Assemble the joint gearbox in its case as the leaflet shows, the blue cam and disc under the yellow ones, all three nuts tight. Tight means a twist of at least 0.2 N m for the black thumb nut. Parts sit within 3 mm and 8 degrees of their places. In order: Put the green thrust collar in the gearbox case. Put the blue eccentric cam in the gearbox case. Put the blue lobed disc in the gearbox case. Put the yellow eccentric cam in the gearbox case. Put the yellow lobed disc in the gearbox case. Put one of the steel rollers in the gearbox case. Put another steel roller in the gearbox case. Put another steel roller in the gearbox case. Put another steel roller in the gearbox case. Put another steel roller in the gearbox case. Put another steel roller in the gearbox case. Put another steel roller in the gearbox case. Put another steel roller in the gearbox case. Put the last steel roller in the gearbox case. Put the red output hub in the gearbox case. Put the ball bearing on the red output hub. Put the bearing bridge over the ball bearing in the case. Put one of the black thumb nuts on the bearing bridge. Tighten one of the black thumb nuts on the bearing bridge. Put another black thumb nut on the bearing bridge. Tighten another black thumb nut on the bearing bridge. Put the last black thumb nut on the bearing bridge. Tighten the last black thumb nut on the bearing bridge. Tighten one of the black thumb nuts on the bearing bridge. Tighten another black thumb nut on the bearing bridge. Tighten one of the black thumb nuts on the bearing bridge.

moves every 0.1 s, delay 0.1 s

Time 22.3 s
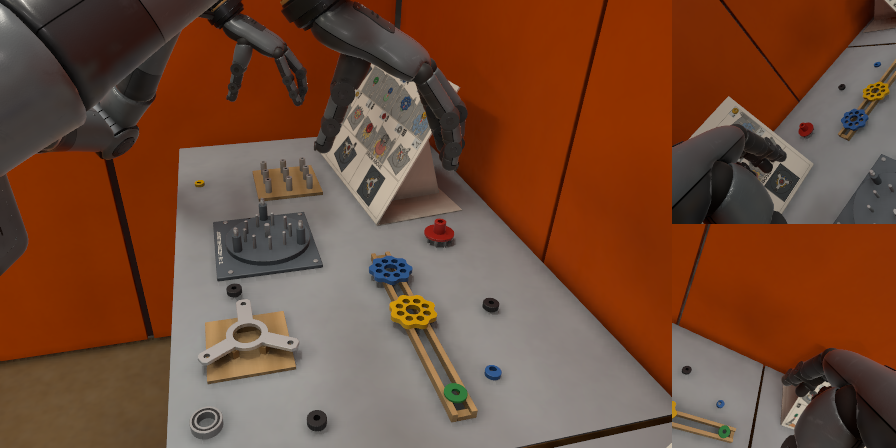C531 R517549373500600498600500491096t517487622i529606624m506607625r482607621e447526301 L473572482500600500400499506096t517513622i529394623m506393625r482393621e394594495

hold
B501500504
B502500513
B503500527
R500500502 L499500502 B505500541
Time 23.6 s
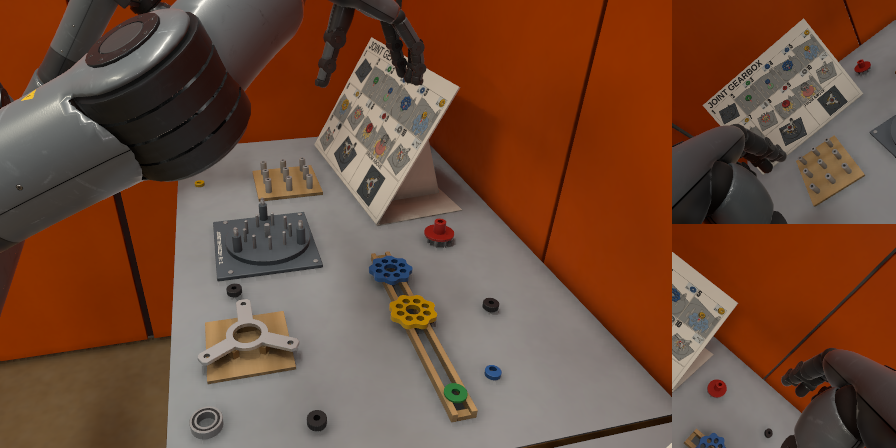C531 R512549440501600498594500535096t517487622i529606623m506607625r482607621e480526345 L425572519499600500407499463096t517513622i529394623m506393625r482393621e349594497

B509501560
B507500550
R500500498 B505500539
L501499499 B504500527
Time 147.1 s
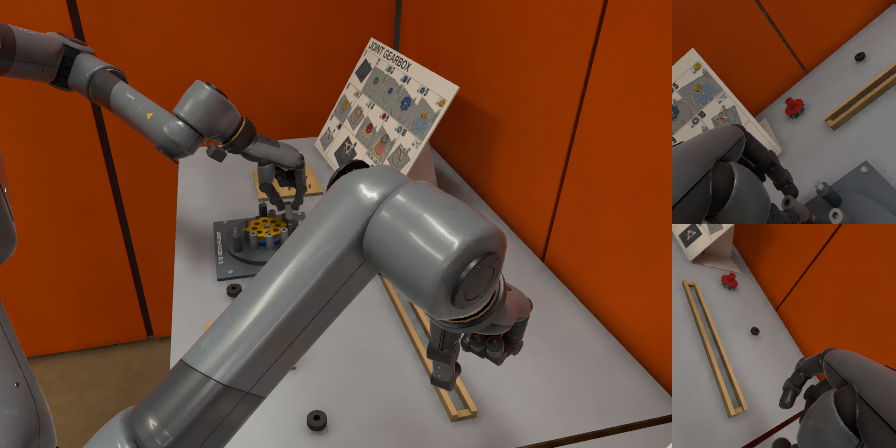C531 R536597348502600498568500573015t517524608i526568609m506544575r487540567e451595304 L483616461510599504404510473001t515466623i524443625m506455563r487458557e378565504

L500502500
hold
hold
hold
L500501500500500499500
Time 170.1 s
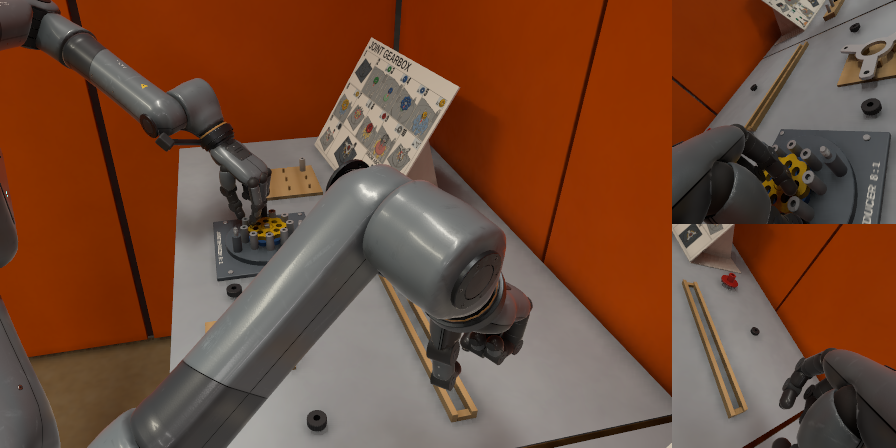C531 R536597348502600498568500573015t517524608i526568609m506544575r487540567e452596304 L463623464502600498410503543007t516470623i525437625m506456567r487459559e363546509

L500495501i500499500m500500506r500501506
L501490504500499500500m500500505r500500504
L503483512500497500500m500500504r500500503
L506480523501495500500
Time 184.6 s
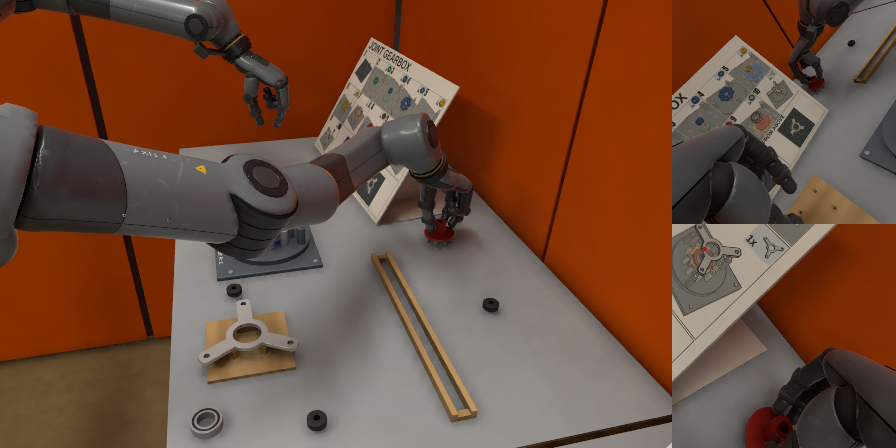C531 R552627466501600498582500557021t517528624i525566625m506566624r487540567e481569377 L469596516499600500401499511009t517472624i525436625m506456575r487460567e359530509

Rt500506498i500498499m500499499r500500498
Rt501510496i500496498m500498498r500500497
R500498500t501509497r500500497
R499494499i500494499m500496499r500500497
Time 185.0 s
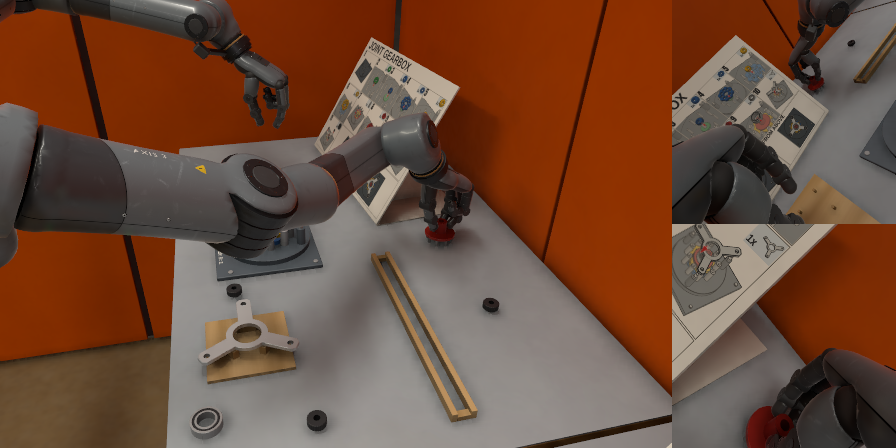C531 R552627466501600498582500557015t517533623i525564624m506564624r487540564e481569378 L469596516499600500401499511009t517472624i525436625m506456575r487460567e359530509

R493487499500499500500r500500497
R484480499500497500500r500500497
R472472498500495500500r500500497
R457466497500494500500e510508470
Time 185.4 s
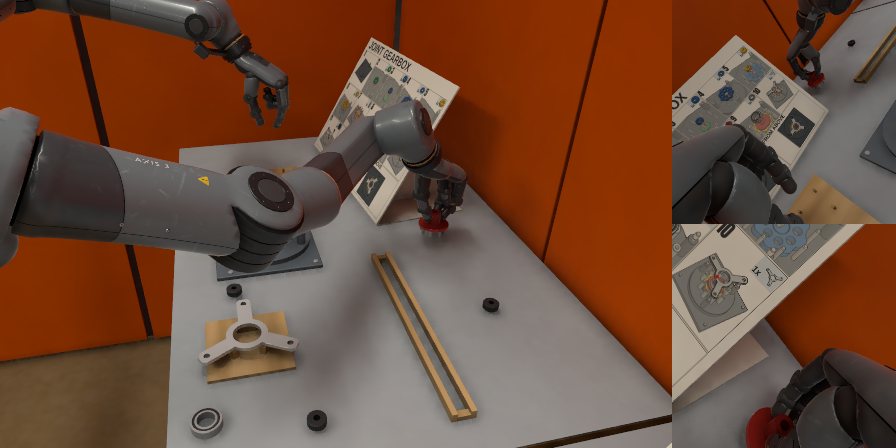C531 R545619466501600499580500560015t517532623i525564625m506563624r487540561e483572370 L469596516499600500401499511009t517472624i525436625m506456575r487460567e359530509

R446467497499492500500t501508498r500501497
R438473497499491501500
R435481497500490501500
R435490496499490501500r500501499
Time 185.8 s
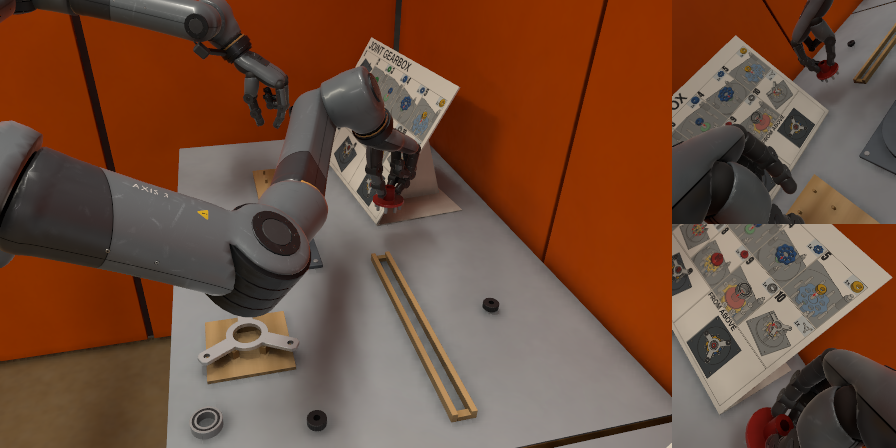C531 R520607465502600499571499570015t517532623i525564625m506563624r487541558e484577359 L469596516499600500401499511009t517472624i525436625m506456575r487460567e359531509

R435496496499490501500
R435499496499490501500e494511491
R437501497499490501500e494510494
R439505497499490501500e492511497
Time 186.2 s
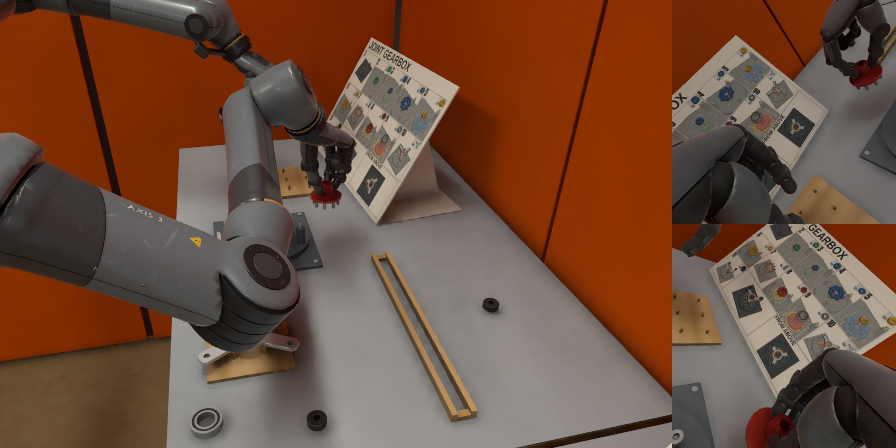C531 R492606463502600499560500580015t517532623i525564625m506563624r487542557e481583354 L469596516499600500401499511009t517472624i525436625m506456575r487460567e359530509

R446512497500491501500e490513497
R458521498500494501500e490513496
R472522499500496500500
R486517499500497500500
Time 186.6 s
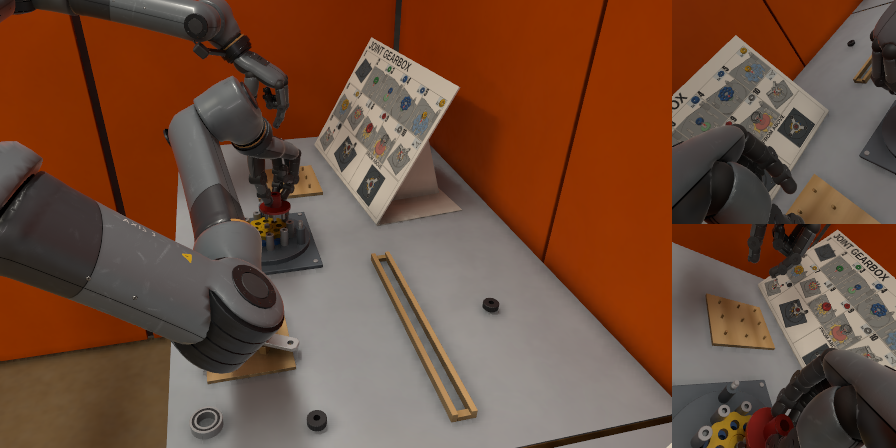C531 R473613462503600499552500585015t517532623i525564625m506563624r487542557e477588353 L469596516499600500401499511009t517472624i525436625m506456575r487460567e359531509

R494510499
hold
hold
hold
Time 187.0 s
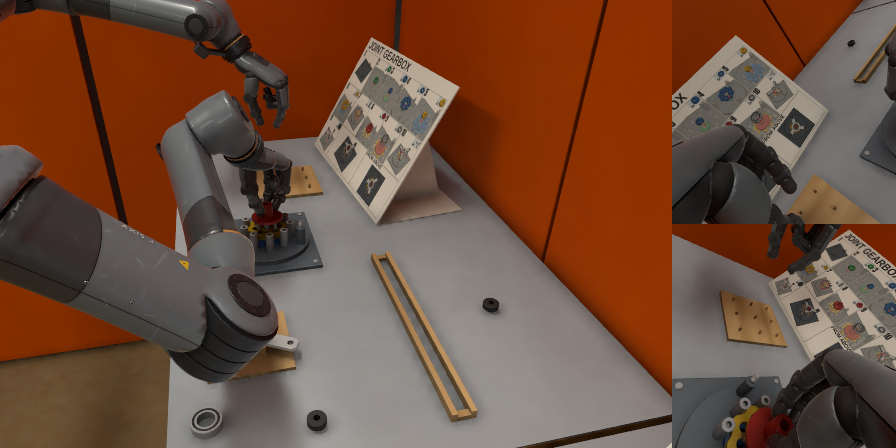C531 R472616461502600499551500586015t517532623i525564625m506563624r487542557e476589352 L469596516499600500401499511009t517472624i525436625m506456575r487460567e359530509

R500500500500498501500
R500500500501495500500
R500500499502492500500
R500500499503491500500
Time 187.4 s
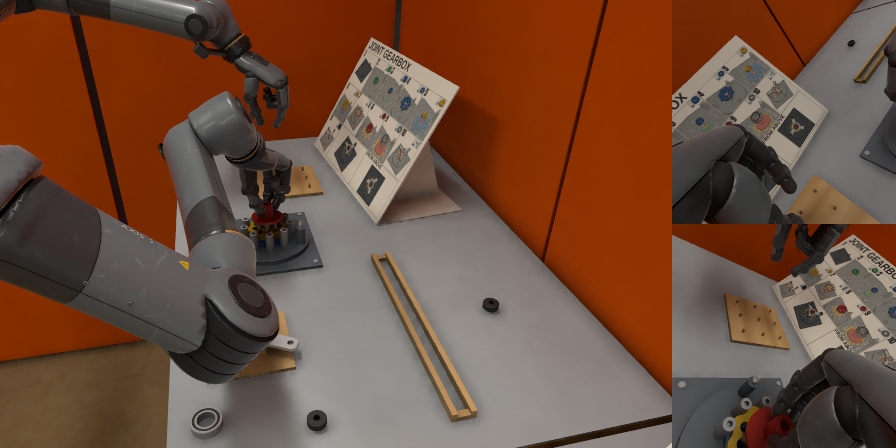C531 R472616461502600500545499589015t517532623i525564625m506563624r487542557e477588351 L469596516499600500401499511009t517472624i525436625m506456575r487460567e359530509

R500500499503492500500
R499500499503492500500
R499502499502493500500
R500503499
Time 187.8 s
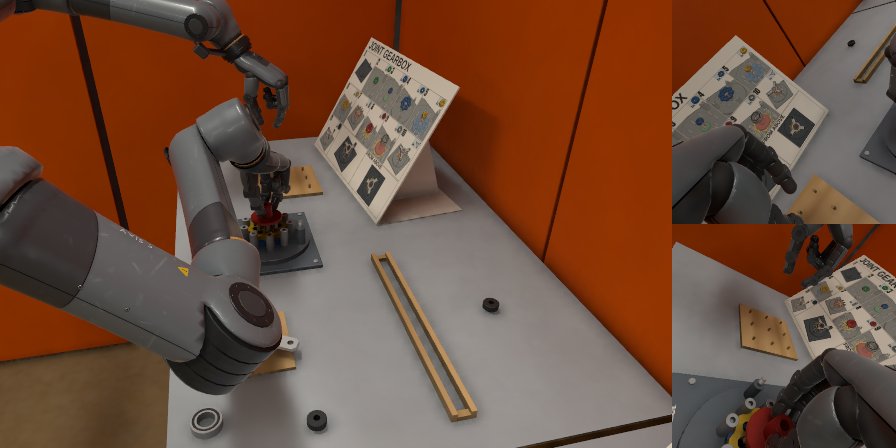C531 R471616461502600505534495594015t517532623i525564625m506563624r487542557e478588347 L469596516499600500401499511009t517472624i525436625m506456575r487460567e359530509

R500504499
R500504499
R500504499
R501504499
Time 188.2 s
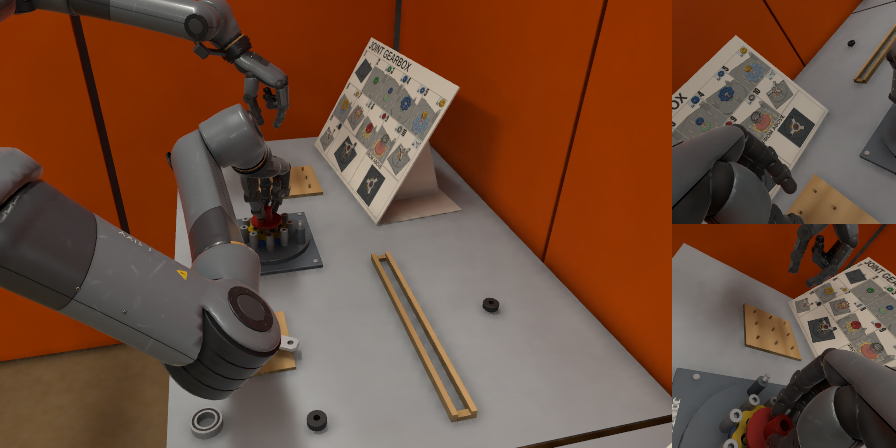C531 R471618461502600505533495594015t517532623i525564625m506563624r487542557e478588346 L469596516499600500401499511009t517472624i525436625m506456575r487460567e359530509

R501504499
R500504500
R500503500
hold
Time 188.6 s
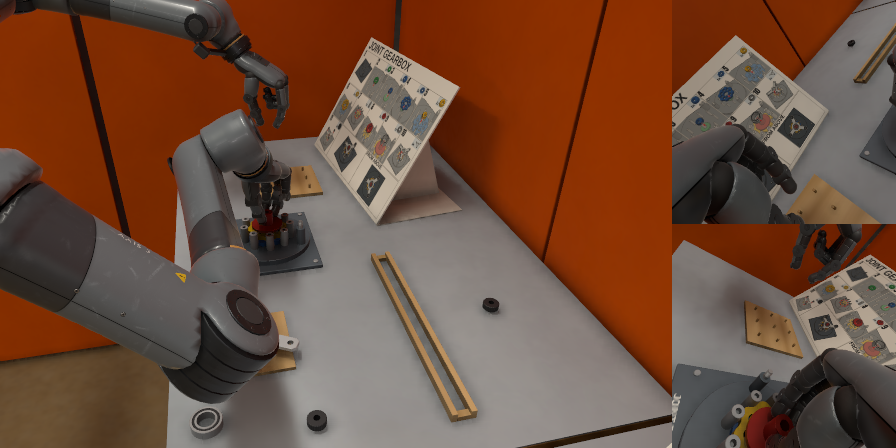C531 R472620461502600505534495594015t517532623i525564625m506563624r487542557e477589346 L469596516499600500401499511009t517472624i525436625m506456575r487460567e359531509

R499500499t501507499i500494498r500501499
hold
hold
R500500500
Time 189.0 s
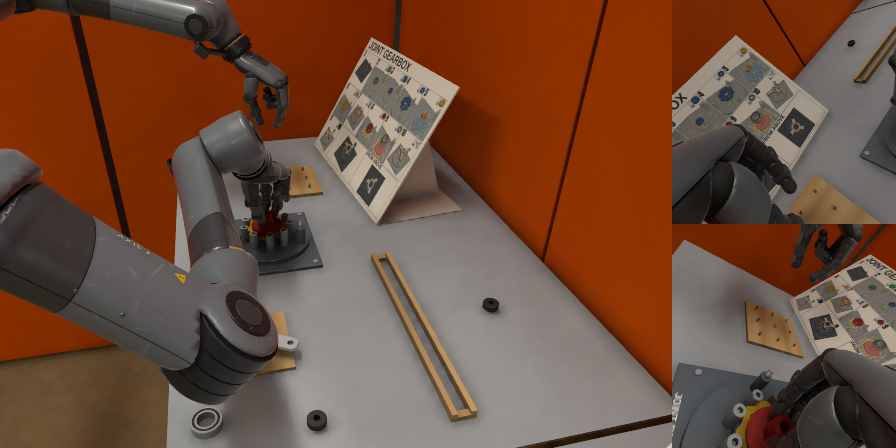C531 R471620461502600505534495594015t517532623i525563624m506563624r486543556e477589346 L469596516499600500401499511009t517472624i525436625m506456575r487460567e359531509

hold
Lt500501500i500498500m500500501
Lt500510501i501488502m500499512
Lt500524501i502476502m500485534
Lt500534499i503466499m500463545
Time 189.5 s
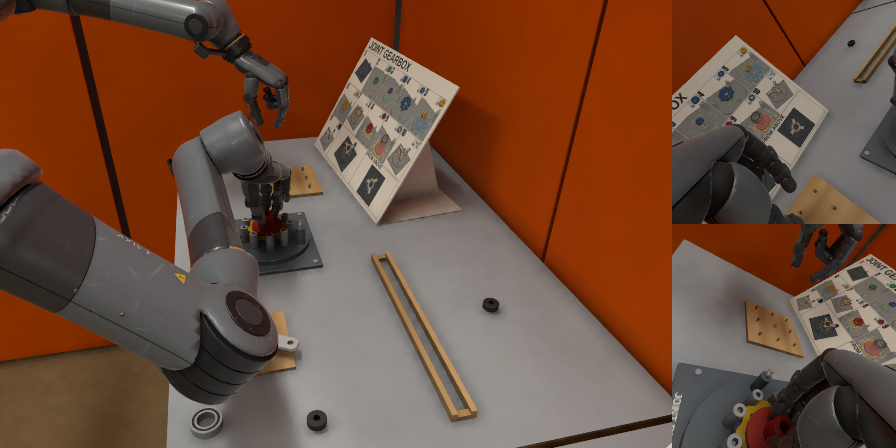C531 R472620461502600505534495594015t517532624i525563624m506563624r486543556e477589346 L469596516499600500401499511018t517477625i526428627m506456582r487460567e359531509

Lt500531497i503474497m500443535
Li502483496m500458517
Lm500474502
Lt500503499m500488499
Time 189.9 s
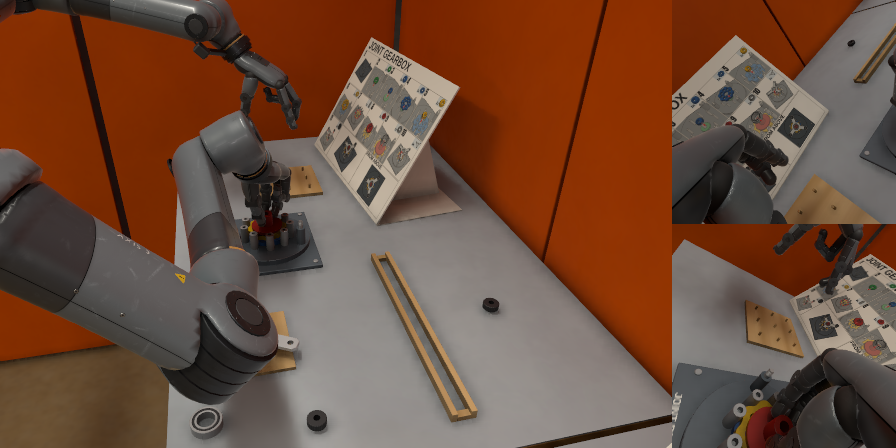C531 R472620461502600505534495594015t517532624i525563624m506563624r486543556e477589346 L469596516499600500401499511094t517511623i529398625m506402626r487460567e359531509

hold
Rt501504499i500498499m500499499 Lt500496501i500505500m500506499
Rt499500500i500499500m500499500 Lt500490502i499510501m500511500
Rt500499500i500501500m500501500 Lt500486501i499512500m500512500
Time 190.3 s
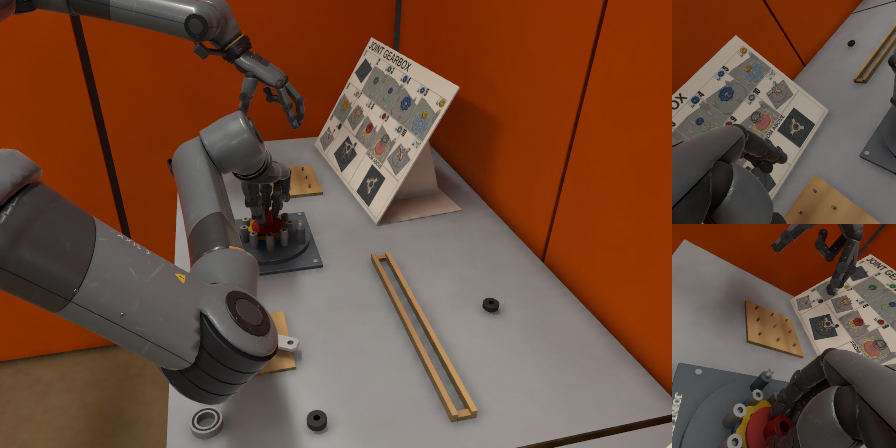C531 R471620461502600505534495594015t517532624i525563624m506563624r486543556e477589346 L469596516499600500401499511096t517512622i529397625m506396625r487460567e359531509

Rt500497500i500502500m500503500r500500501 Lt500486500i499510499m500512500
Rt500496500i500503500m500504500 Lt500489500i499510500m500512500
Rt500496500i500504500m500504500 Li500505500m500511500
Rt500494500i500505500m500504501r500498504 Lt500488500i500506500m500505500r500500499
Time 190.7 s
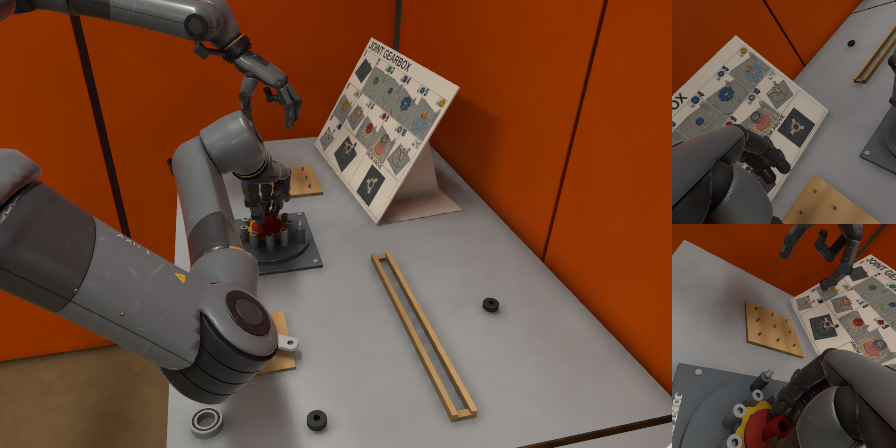C531 R471620461502600505534495594021t516528624i525566624m506566624r486543557e477589346 L469596516499600500401499511063t517494624i527414625m506414625r487460567e359531509

Rr500498506 Lt500498500i500501500r500499500
Rr500498507 Li500501500m500501500
Rt500499500m500501500r500499505 Lt501487499i499508500m500509499r500500499
R500498500r500499503 Lt500499500i500502500m500501500r500500501
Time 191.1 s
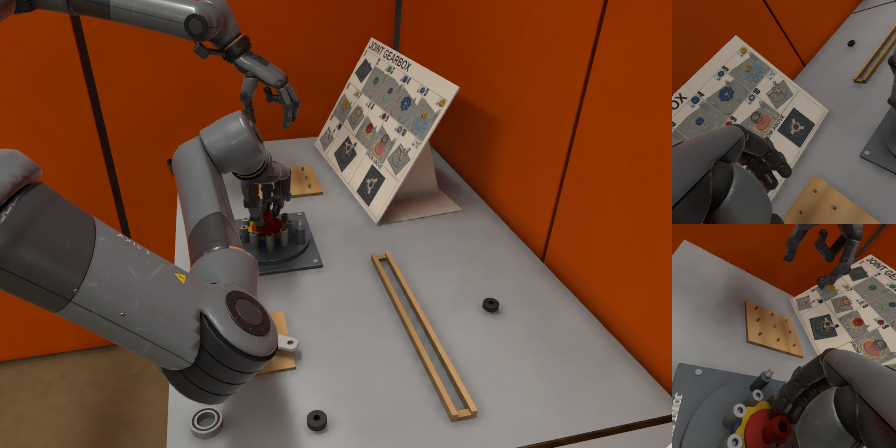C531 R471620461502600505534495594030t516523624i526570624m506569625r487541564e477589346 L469596516499600500401499511055t517489624i527417625m506418625r487459566e359531509

R500494500r500500502 Lt500491499i500505499m500504499r500500499
R502486497 L500500497t500505500i500498500m500496500r500500501
R506477491 L500500491500502500500t500504500
R514470482 L499500480501505500500e498494499
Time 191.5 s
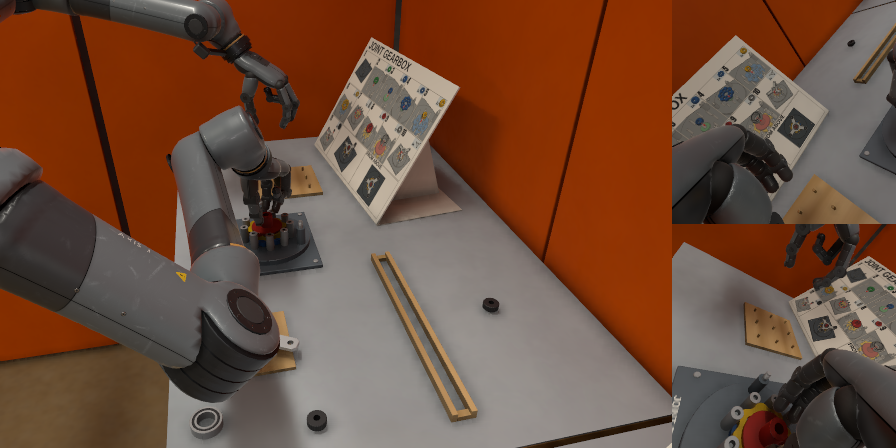C531 R472617460502600505534495594031t516523624i526570624m506570624r487540566e478588346 L469596515499600500401499511044t517482623i526422624m506422624r487459566e359530509

R522465474499500500500 L498499467501508500500e498494499
R529465464498501500500 L498499455500510500500
R533469457 L498500445500512500500
R536479453 L499500440500514500500
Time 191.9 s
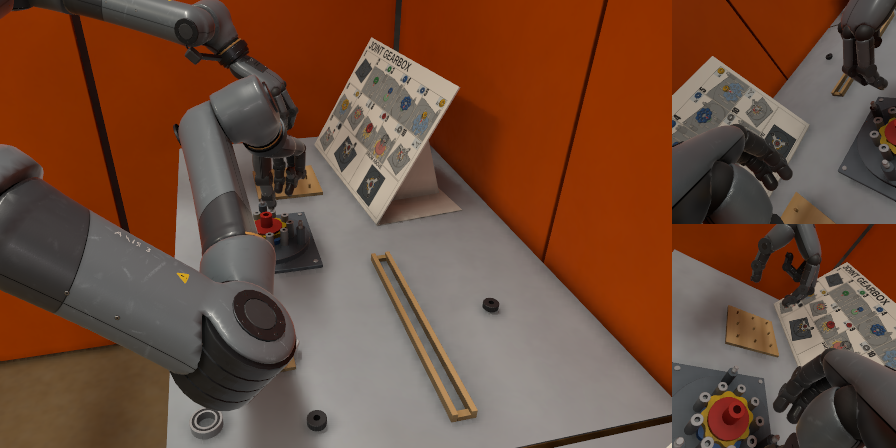C531 R482602447502600504534496594031t516523624i526570624m506570624r487540566e483580332 L468596499500600501403499524051t517487623i527419625m506419624r487460567e358529508

R538488452498501500500e500480453 L499499438499515500500
R539495453 L499499438499515501500
R538499454 L498499438500514501500
R538500454498500501500 L498500438500514500500
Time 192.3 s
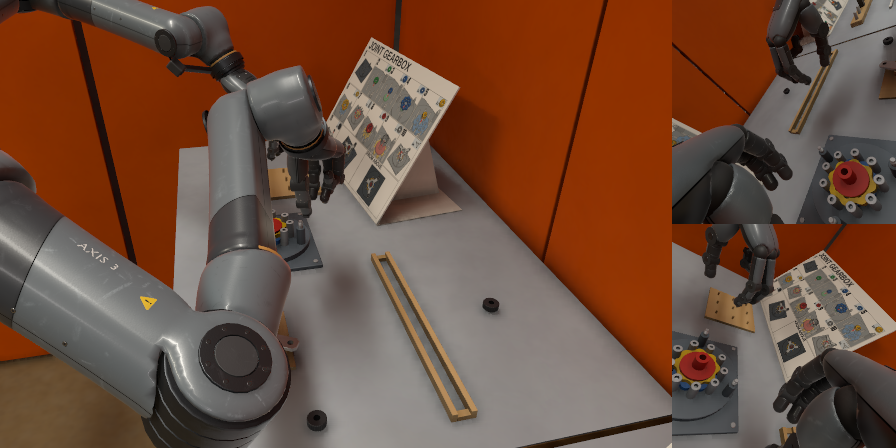C531 R499597426502600502535497594031t516523624i526570624m506570624r487540566e482573312 L468596472499600501410499544051t517487623i527419625m506419624r487460567e364531509

R538500454498501500500 L498499438499515500500
R538500454 L499500438499515500500e531508499
R538500454499501500500 L499500438500514500500
R535499457498501501500 L499501437500514500500
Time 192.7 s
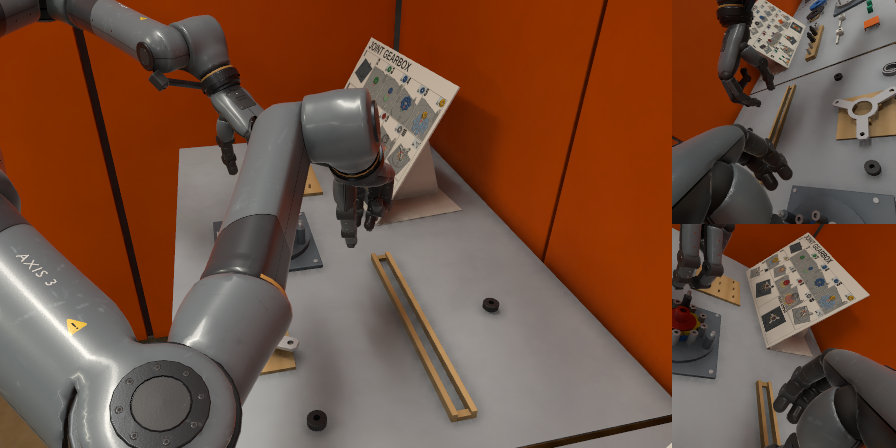C531 R515597406502600501536499593031t516523624i526570624m506570624r487540566e476565298 L467596445499600501422499563051t517487623i527419625m506419624r487460567e377535509

R529499463 L498500437499514500500
R521500472 L497501438499514500500
R514500482 L497503438499515499500
R508500490 L498508439500515499500e547513478
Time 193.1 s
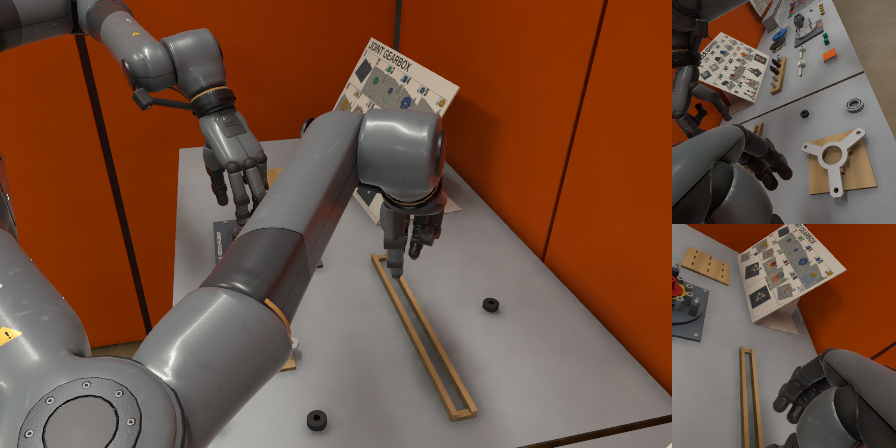C531 R526597393501600500537500593031t516523624i526570624m506570624r487540566e474561293 L466596421499600501435499576051t517487623i527419625m506419624r487460567e391540506

L499516439500514500500e548513473
L499525439499514500500
L498534438499514500500
L498538439499514499500
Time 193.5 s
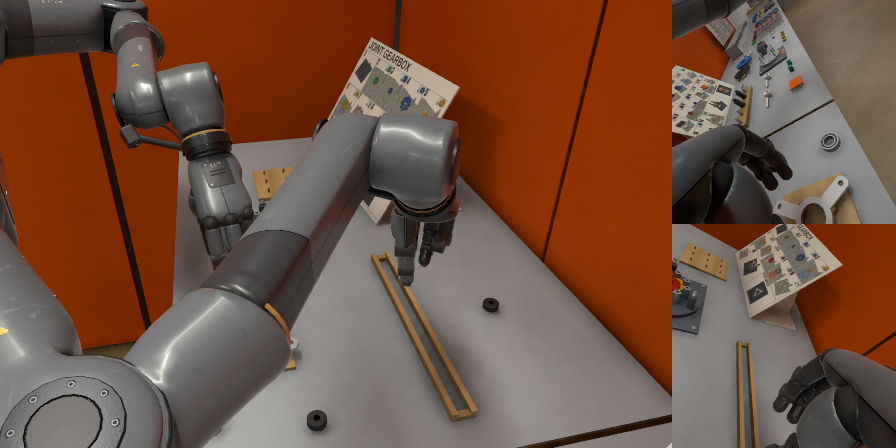C531 R528597390501600499537500593031t516523624i526570624m506570624r487540566e473560292 L465604391499600501456499590051t517487623i527419625m506419624r487460567e417550489

L497540440499514499500
L497538447499512499500
L498535458499509499500
L499528472500506499500
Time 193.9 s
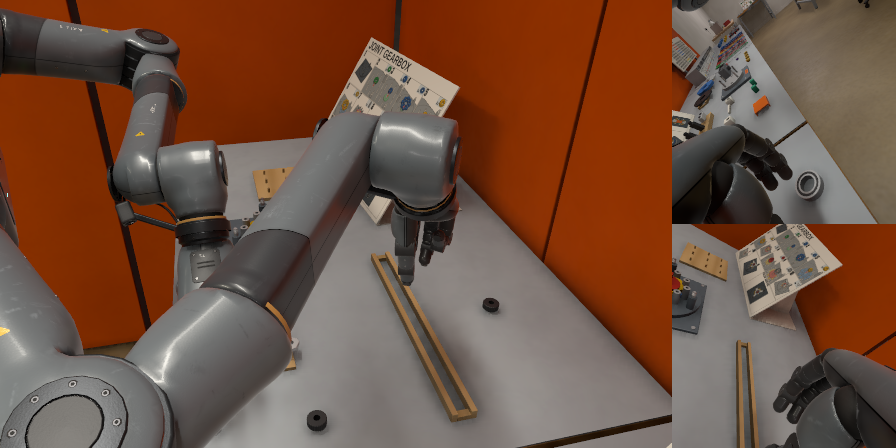C531 R528597390501600499537500593031t516523624i526570624m506570624r487540566e473560292 L464621367500600501474499597051t517487623i527419625m506419624r487460567e428560471

L500518486500503499500
L501509496499501500500
L501503499
hold
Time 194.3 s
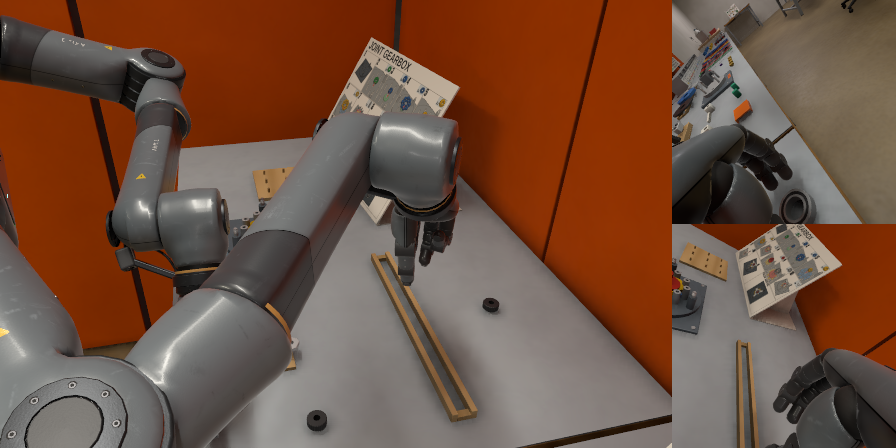C531 R528597390501600499537500593031t516523624i526570624m506570624r487540566e473560292 L464628361500600501479499598051t517487623i527419625m506419624r487460567e430563466

hold
L500500501
hold
hold
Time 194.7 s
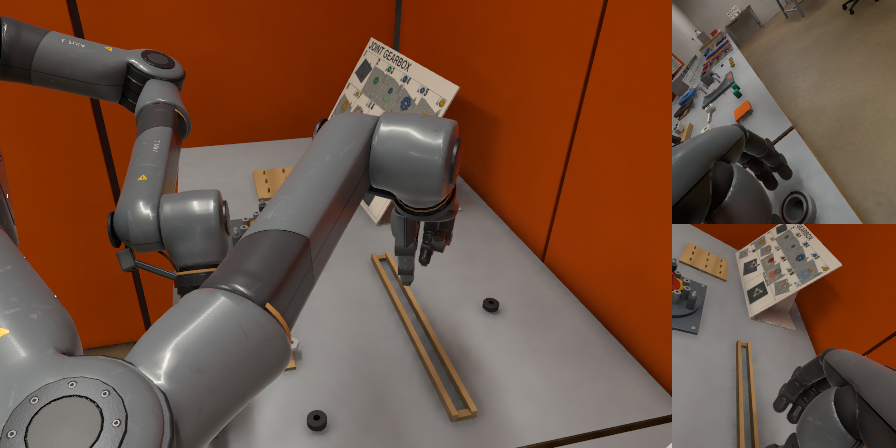C531 R528597390501600499537500593031t516523624i526570624m506570624r487540566e473560292 L464628361500600501479499598051t517487623i527419625m506419624r487460567e430563466

L500500501
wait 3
L500502499499501499500
L500505498498501499500
L500508498
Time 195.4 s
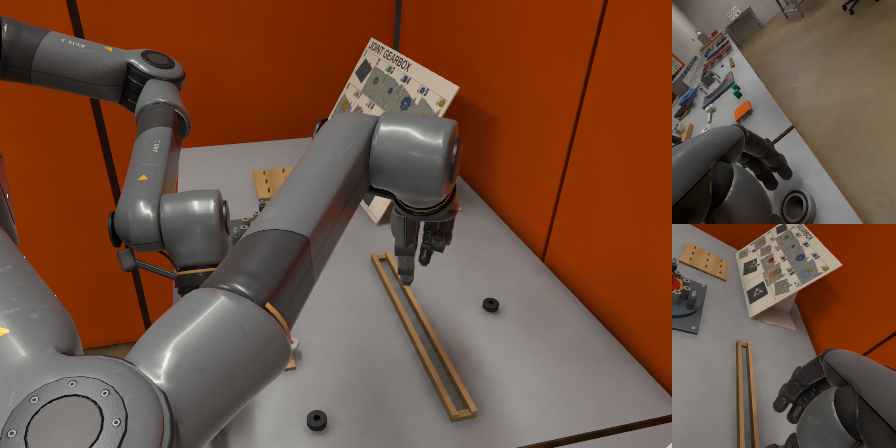C531 R528597390501600499537500593031t516523624i526570624m506570624r487540566e473560292 L464628361500600500479500598051t517487623i527419625m506419624r487460567e429563467

L500511499499500500500
L500510500
L500506500
L500502500
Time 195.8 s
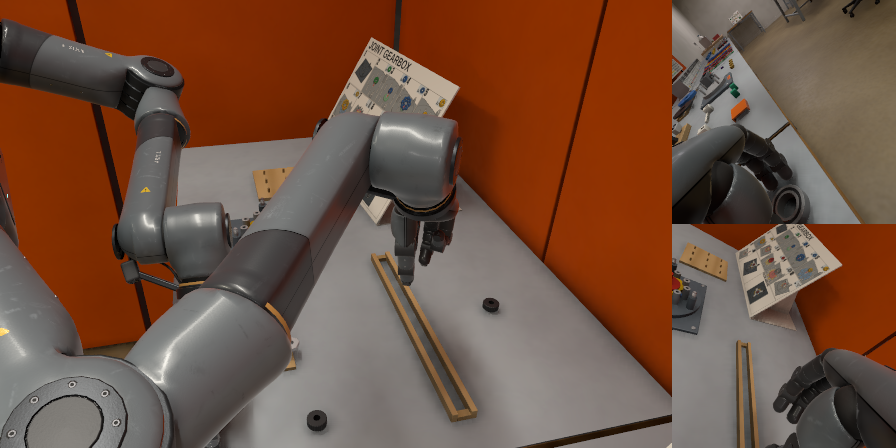C531 R528597390501600499537500593031t516523624i526570624m506570624r487540566e473560292 L464633360501600498480502598052t517487623i527419625m506419624r487460567e429566466

hold
L500502500
hold
L500501501
L500495501
L500489500
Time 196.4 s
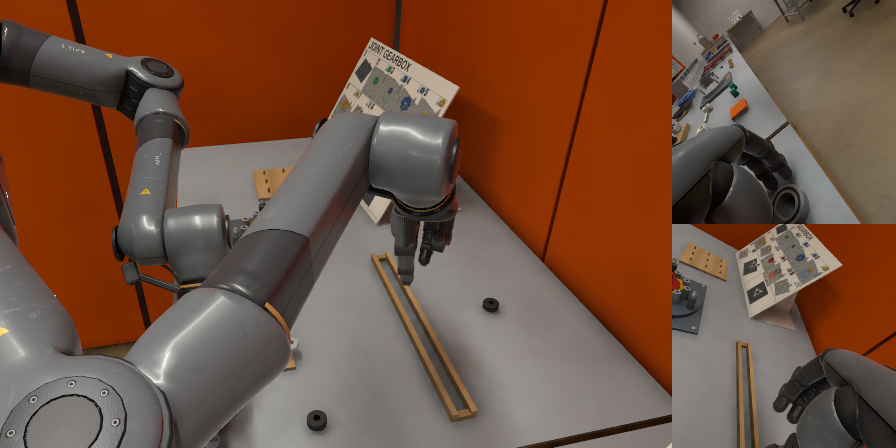C531 R528597390501600499537500593031t516523624i526570624m506570624r487540566e473560292 L464633360501600499480501598052t517487623i527419625m506419624r487460567e429566466

L500485500
L500486500
hold
L500497500
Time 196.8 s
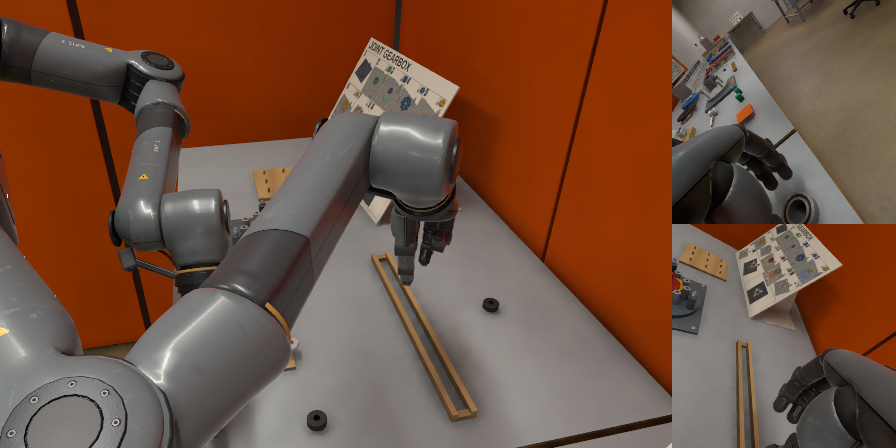C531 R528597390501600499537500593031t516523624i526570624m506570624r487540566e473560292 L465627360501600498479502598052t517487623i527419625m506419624r487460567e429563467

hold
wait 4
L500500499
hold
hold
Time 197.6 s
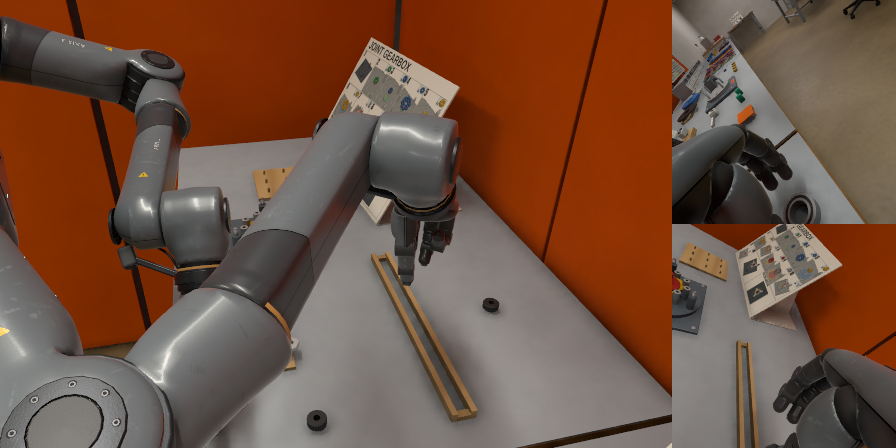C531 R528597390501600499537500593031t516523624i526570624m506570624r487540566e473560292 L465627360501600498480502598052t517487623i527419625m506419624r487460567e429563467

hold
L500503501
L499506501
L499510500
L500513499
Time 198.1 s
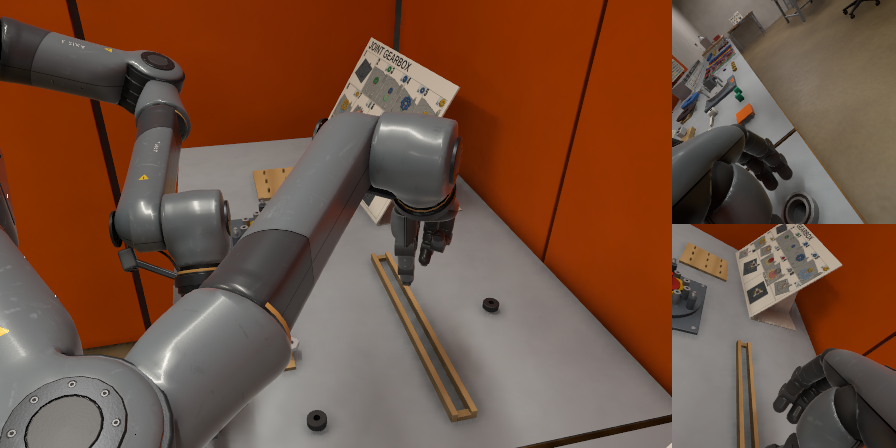C531 R528597390501600499537500593031t516523624i526570624m506570624r487540566e473560292 L464629360501600498480502598052t517487623i527419625m506419624r487460567e429564466

L500512500
L500508500
L500504500
hold
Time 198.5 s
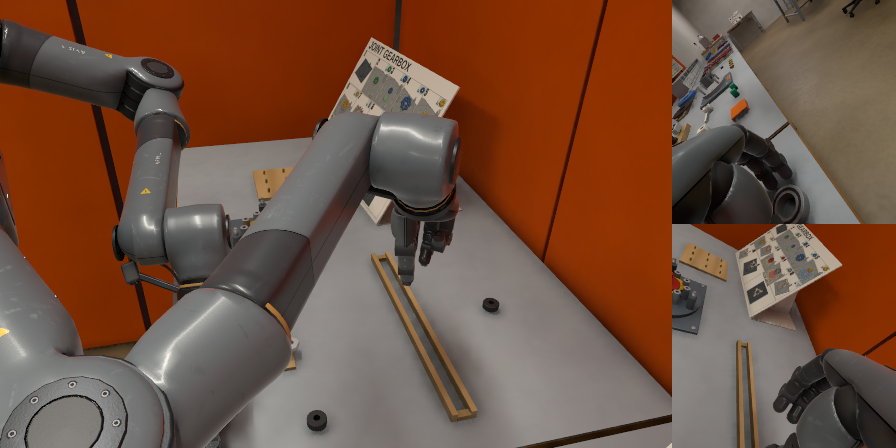C531 R528597390501600499537500593031t516523624i526570624m506570624r487540566e473560292 L465633360501600498480502598052t517488623i527419625m506419624r487460567e428566466

hold
L500496501e501495502
L500490501e502492503
L500486500
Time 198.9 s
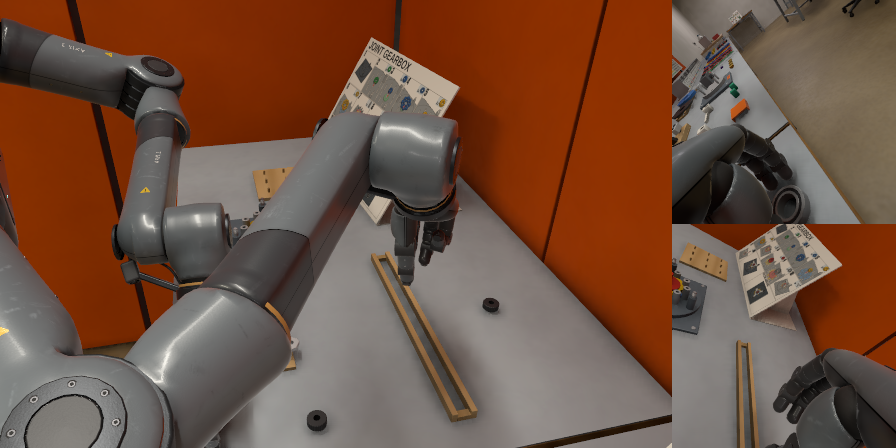C531 R528597390501600499537500593031t516523624i526570624m506570624r487540566e473560292 L465631360501600498480502598052t517488623i527419625m506419624r487460567e429564466

L500486500
L500491500
hold
hold
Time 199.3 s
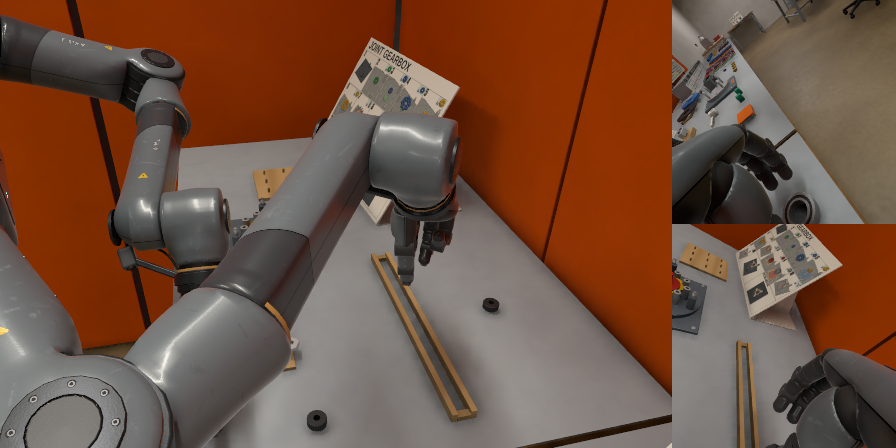C531 R528597390501600499537500593031t516523624i526570624m506570624r487540566e473560292 L465627360501600498480502598052t517488623i527419625m506419624r487460567e429563467

L500502500
L500506500
L500511500499499500500
L500513500
L500511500500500500500
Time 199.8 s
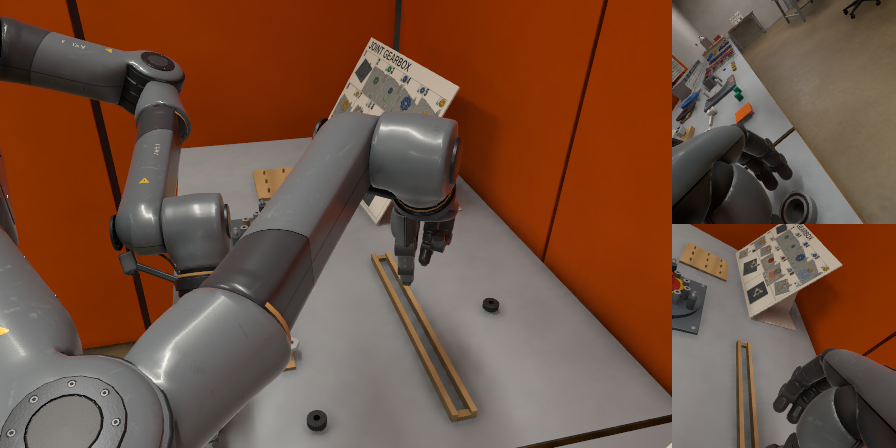C531 R528597390501600499537500593031t516523624i526570624m506570624r487540566e473560292 L465630360501600498479503598052t517488623i527419625m506419624r487460567e429565466

L500508500
hold
hold
hold
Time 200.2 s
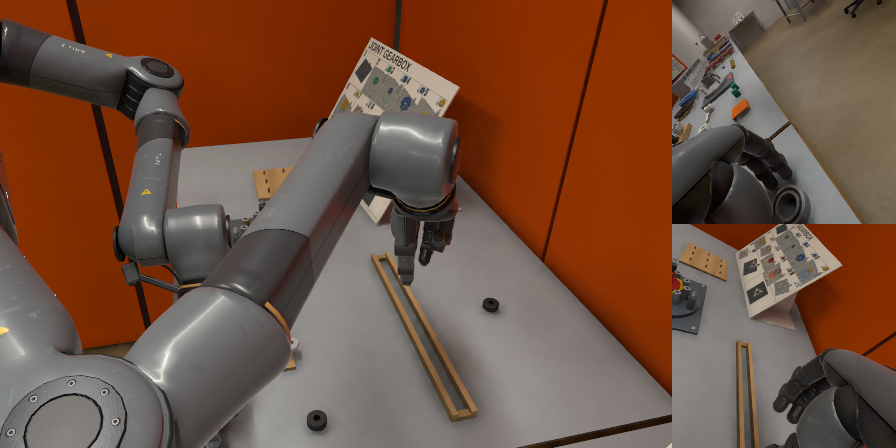C531 R528597390501600499537500593031t516523624i526570624m506570624r487540566e473560292 L465633360501600498479502598052t517488623i527419625m506419624r487460567e429566466

L500496500
L500489500
L500485500
L499486501
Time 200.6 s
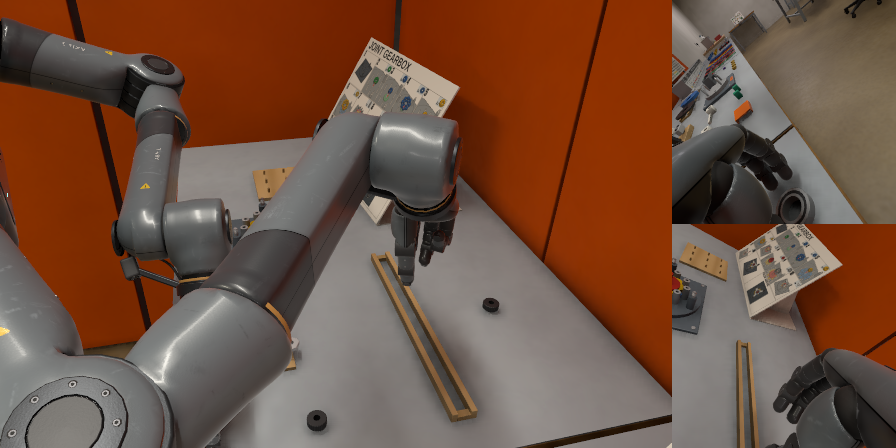C531 R528597390501600499537500593031t516523624i526570624m506570624r487540566e473560292 L465630360501600498479502598052t517487623i527419625m506419624r487460567e429565466

L499492501
L500497500
hold
hold
L500503500
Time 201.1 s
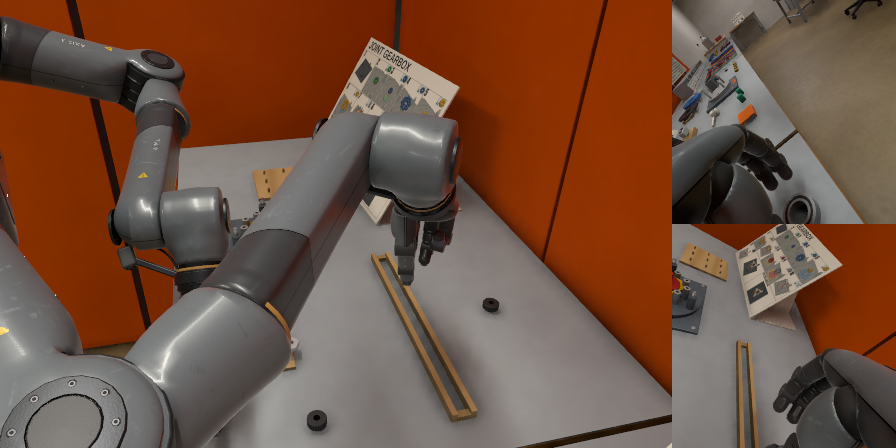C531 R528597390501600499537500593031t516523624i526570624m506570624r487540566e473560292 L465627360501600498479502598052t517487623i527419625m506419624r487460567e429563467

L500506500
L500511499
L500513500
L500512500
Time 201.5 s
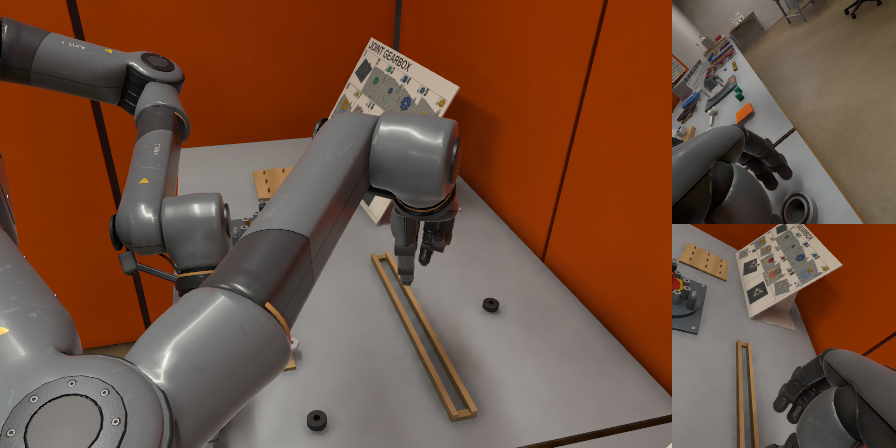C531 R528597390501600499537500593031t516523624i526570624m506570624r487540566e473560292 L465630360501600498479502598052t517487623i527419625m506419624r487460567e429565466

L499508500
L499504500
hold
hold
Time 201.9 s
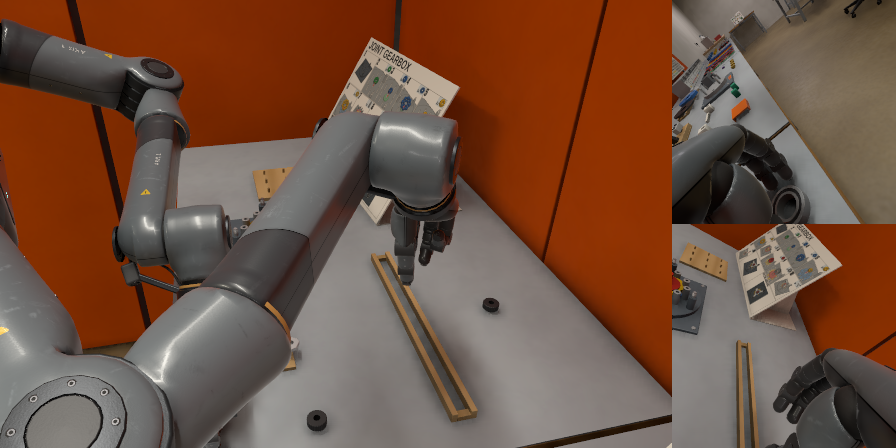C531 R528597390501600499537500593031t516523624i526570624m506570624r487540566e473560292 L464633360501600498479502598052t516488623i527419625m506419624r487460567e428566466

hold
L500496501
L500490501
L500485500
L500486500
